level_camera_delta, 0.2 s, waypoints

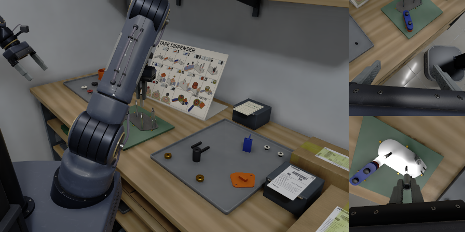R -131 463 1027, 0 100 0, 96 0 -28, 15. L -548 381 1078, 57 82 -4, -7 0 -100, 110. Base. Camera 607, 0 47 88, 100 0 0

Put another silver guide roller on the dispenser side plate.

R501509500500500500492 L500500500 B500500500
